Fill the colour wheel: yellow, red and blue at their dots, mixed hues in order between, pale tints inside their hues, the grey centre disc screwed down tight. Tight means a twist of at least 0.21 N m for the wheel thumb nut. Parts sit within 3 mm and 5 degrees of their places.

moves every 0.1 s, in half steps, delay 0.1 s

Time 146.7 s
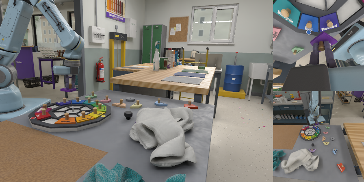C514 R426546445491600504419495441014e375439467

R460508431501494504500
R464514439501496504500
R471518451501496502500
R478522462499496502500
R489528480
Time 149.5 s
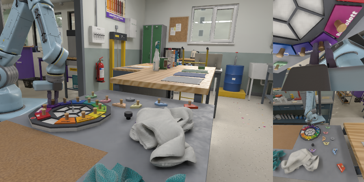C514 R416559429488599505422494437014e386444461

R504502499499500498500
R502502501498500493500
R499502502497500491500
R499502502497500491500
R500502500497500491500
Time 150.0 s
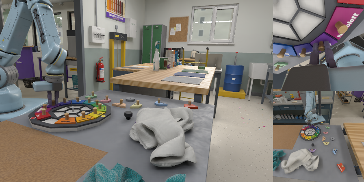C514 R417560429494600502422497437014e384443461

R499502502497500491500
R499502502496500493500
R499502502499500496500
hold
hold
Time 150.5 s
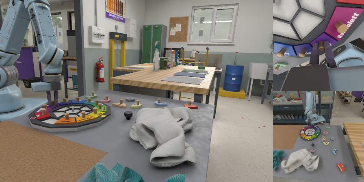C514 R417560429499600501422500437014e382442460

R501502502500500500514
R501502502500500500511
R500500500
hold
hold
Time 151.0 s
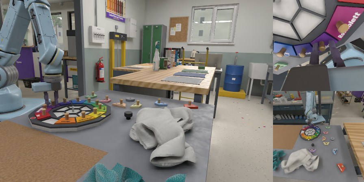C514 R417560429499600500422500437025e382442460

R502500501
R503498503
hold
hold
hold
R501482498
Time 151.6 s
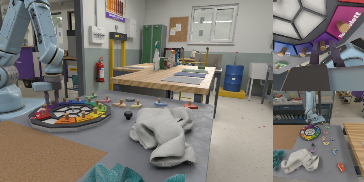C514 R417560430499600500422500437025e382442460

R502464499
R508454500499508498500
R520456504498516499500
R542460507500524500500
R564468509501530498500
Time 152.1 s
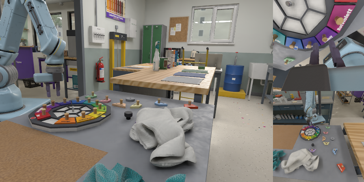C514 R422549430500600500416500446025e375439463

R578476511502534494500
R582480513502536492500
R578484511502536492500
R574490512501534490500
R571494513501534490500
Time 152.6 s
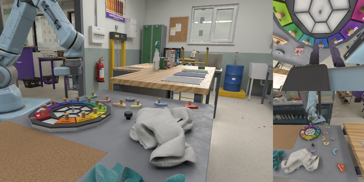C514 R443544434507600500403506477025e384444468

R571496513503534490504
R570498509505534489500
R567496508505534489500e537524522
R569496508505534489497
R571500513506534487500
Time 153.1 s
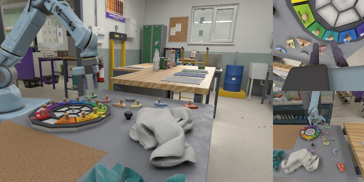C514 R462543437516599500402516510027e395450474

R567500512506534487500
R565498514506532487500
R567500512509532486500
R569502508510534486500
R567502508510532486500
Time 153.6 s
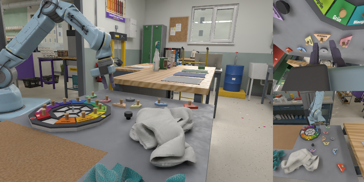C514 R481543440528596501413525542026e404458478

R568502510510532486504
R567504512510532486500
R565506512510530486500
R562504509512530487500
R561504504515530486500
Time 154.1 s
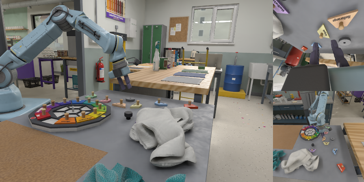C514 R497544443538593500430528566030e412466481

R565506505515530486500
R569508508515530486500
R570506511515528486503
R572504510515528484500
R575502508516528482497
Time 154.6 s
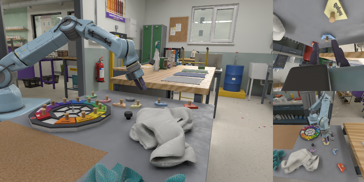C514 R518545445551586501458524588033e423479482

R573502508518528482496
R571504507518526482500
R570508509519524481500
R570506509519522479500
R570504509519522479500
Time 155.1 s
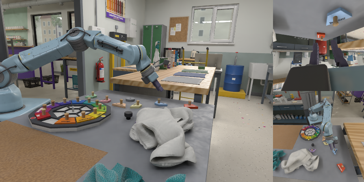C514 R536547448563577501482513598029e429490480

R571506507520522477500
R573510508518518474500
R568510504512510474500
R561508504504504472500
R556508502501500471500
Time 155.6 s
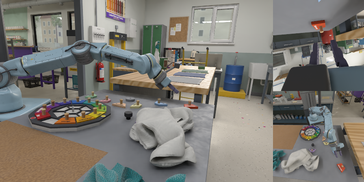C514 R556549451580560501499500600029e438509473

R549510503500500473500
R543510503499500475500
R537508503499500477504
R527506500498500480500
R520506498498500485500
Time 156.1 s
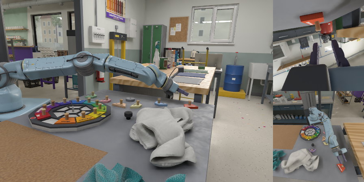C514 R567552452591541501499500600033e441521466

R511504499500500492497
hold
hold
hold
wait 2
R502502501
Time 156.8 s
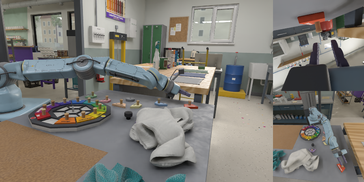C514 R568552452593538501499500600030e441523464

R504506499499498498500
R507508498
R507508496501500496500
R507506498
R505508497499500498500
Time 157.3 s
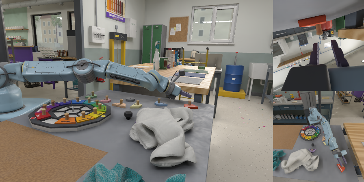C514 R570554451593536502498500600030e441529461

R504510499499500498500
R504510499499500496500
R504510499
R502508501501500498500
R500510500501500498500
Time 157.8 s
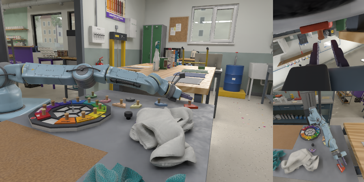C514 R571556451594533501498501600030e442533458

R501510498501500498500
R501510498
R501510498
R502510499e500524485
R502512499
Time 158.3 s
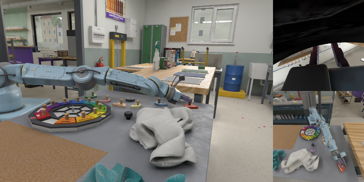C514 R571559451595532501499500600030e442537456

R500510500
hold
R499496502501500498500
Re499500491
hold
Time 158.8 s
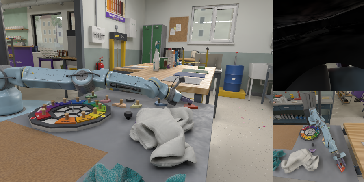C514 R571560451595532501499500600030e442539456

hold
hold
hold
hold
R501498498
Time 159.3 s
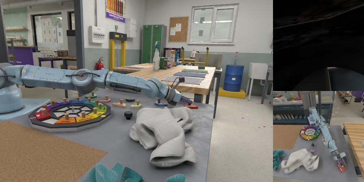C514 R571560451595532501498500600030e441539455

hold
hold
hold
R499498504500500500490
R500498508500500500480e500488513
Re502492515
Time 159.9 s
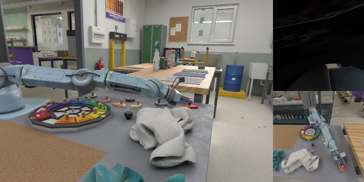C514 R571559451595532501498500600024e441538456

hold
hold
hold
R500500500500500500495
hold
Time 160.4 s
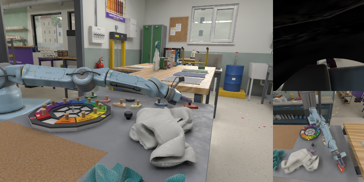C514 R571560451595532501498500600013e442538457

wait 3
R500502500
hold
R500502500
hold
hold
R500492500
R500480500
R499466502
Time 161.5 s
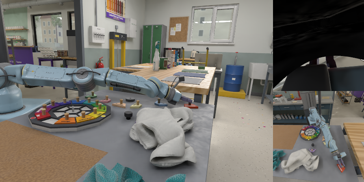C514 R571558451595532501498500600013e442536458

R499460498
R496464486
R490478486
R483492495500498500500
R482494499499496502500
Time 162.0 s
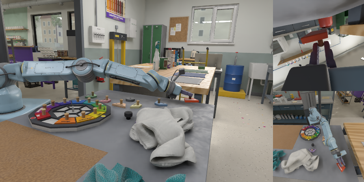C514 R569551449595532502498500600013e441523461

R481492494e493454517
R471492485500498500500e490446524
R460492475500496500500e487436521
R452494464498496499500e485440516
R448496463498496499500
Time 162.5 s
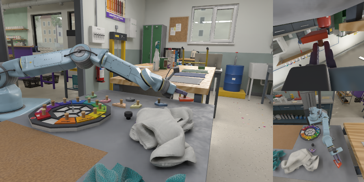C514 R560549444595532505495500600013e438508466

R444498464500494500500
R442500463500494500500
R443504462499494502500
R448504463499494502500
R452506464
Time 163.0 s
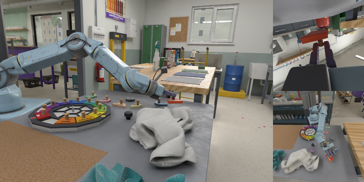C514 R545549434594532510490500599013e434496466

R455508469500496500500
R461512476500496500500
R469518480
R481524488500498500500e504510499
R494526494
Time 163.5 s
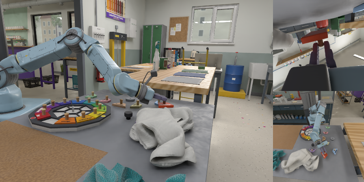C514 R535553428594532512487500599013e433493464

R500524500500498500500
R500518500
R500512500
hold
hold
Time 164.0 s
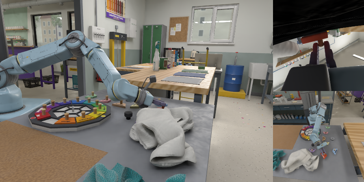C514 R535557428594532513486500599013e434496464

hold
R500502500
R500504500
R502506501
R502506501
R500508500
hold
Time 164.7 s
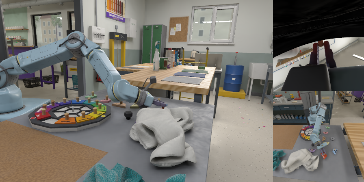C514 R535558428594532513486500599013e434497464

R500504500
R500504500
hold
R500504500
hold
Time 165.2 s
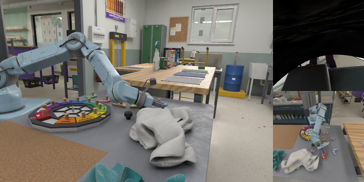C514 R535559428594532513486500599013e435498464

R502502501
hold
hold
R500500500500500500515
hold
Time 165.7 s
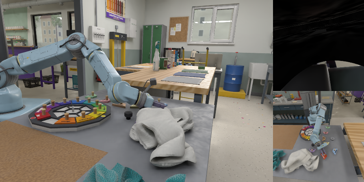C514 R535560428594532513486500599016e435498464

hold
hold
hold
R501500496498498506500
R502502492498496514500
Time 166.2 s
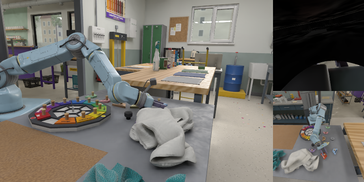C514 R535560428593533513486501599028e435498464

R502502492499494518500
R502502499497492522500
R502504501495490524500
R502504501494490525500
R502504501494490527500
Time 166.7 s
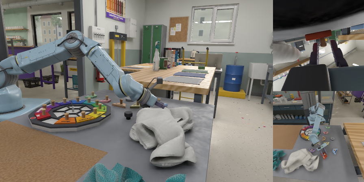C514 R536561427583552519478500598028e434497459

R502502499493488529500
R502502499493488529500
R502504501491490529500
R501504502491490529500
R500506500492490527500
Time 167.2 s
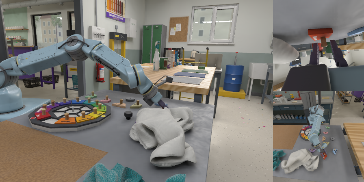C514 R537561427564574522468500595028e436503456

R498504499490490524500
R499504502490490524500
R499504502491492522500
R500506500492492519500
R499502502495494511500
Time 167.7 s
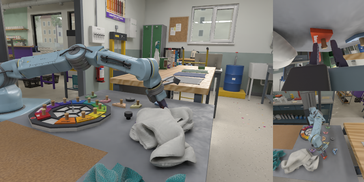C514 R536563428545587519460500592028e439514450

R498502499498498506500
R499500502
hold
R501500498500500500490
R499500502
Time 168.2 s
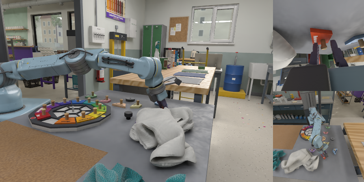C514 R536563428542589519459500591028e439516448

R496500505
R498500508
R499500504
hold
R499500502500500500492
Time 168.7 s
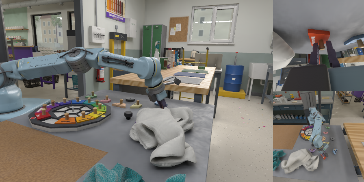C514 R536563428542589519459500591018e439514450

hold
R500500500
hold
hold
R500500500500500500496
R500500500500500500505
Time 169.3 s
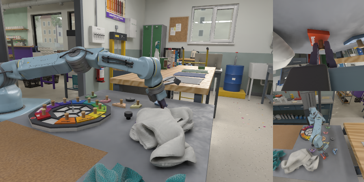C514 R536563428542589519459500591014e439514450

hold
hold
R500482500
R499464502
R498446499
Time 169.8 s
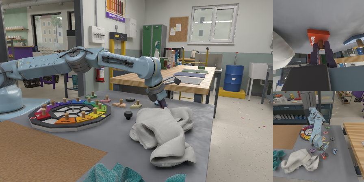C514 R536562428542589519459500591014e439514449

R493440496500502500500
R478452489498506499500
R464472487498506499500
R455484488498506499500e484442552
R445488481498508499500e480440552
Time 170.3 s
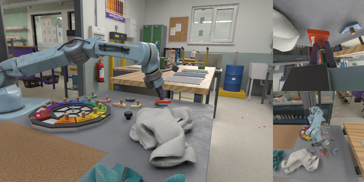C514 R530549426544588517462501593014e435499457

R431488479498510501500
R420488473498512501500
R413490471498514501500
R405490469498514501500
R402492466498516501500
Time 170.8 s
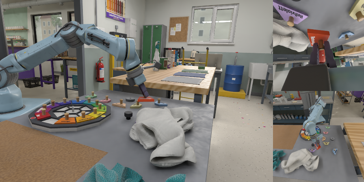C514 R512546420545589511471503596014e428484466

R401494461498516501500
R403496462496516501500
R403496462496516501500e464458514
R404498464498516501500e467464511
R407500463497518503500e466464502
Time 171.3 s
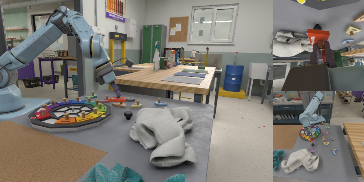C514 R482544410546589501487506599014e414466471

R407502463495516503500e465464498
R406502465496516501500e466466496
R405502462498516501500e467468490
R405502462498516501500e469472486
R411504462498514501500
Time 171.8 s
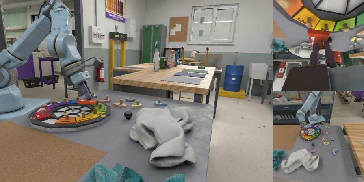C514 R456545400545589491502509600014e405457468

R420506467498512501500
R427508471498512501500
R434510478498510501500
R441516482499508502500
R455524484499506502500
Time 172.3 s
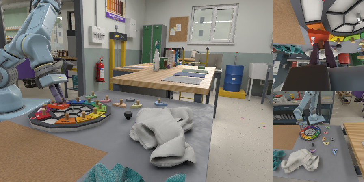C514 R437547392543589484512511599014e400453464

R474532490
R492536500500502500500
R499528502500502500500
R500520500
hold
